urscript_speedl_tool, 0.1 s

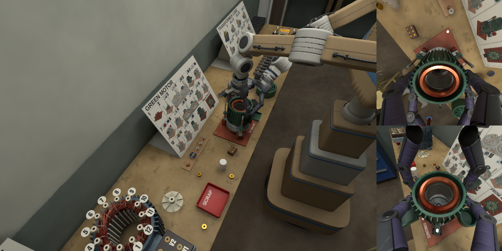R 191 706 713, -68 59 -43, -53 0 85, 102, tips 0 -60 147, 0 58 147. L 161 700 693, 4 100 3, -53 -1 85, 102, tips 0 59 147, 0 -59 147. Base. Camera 862, -7 76 65, 100 9 0

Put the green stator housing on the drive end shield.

speedl(in_tool([-0.044, -0.003, 0.034, 0.00, 0.00, 0.00]), a=5) # right
rq_move(79) # right
set_thumb([0.000, 0.000, 0.000]) # right
set_index([0.000, 0.000, 0.000]) # right
speedl(in_tool([0.002, 0.000, 0.055, 0.00, 0.00, 0.00]), a=5) # left
rq_move(78) # left
set_thumb([0.000, 0.000, 0.000]) # left
set_index([0.000, 0.000, 0.000]) # left
set_base([0.000, 0.000, 0.00])
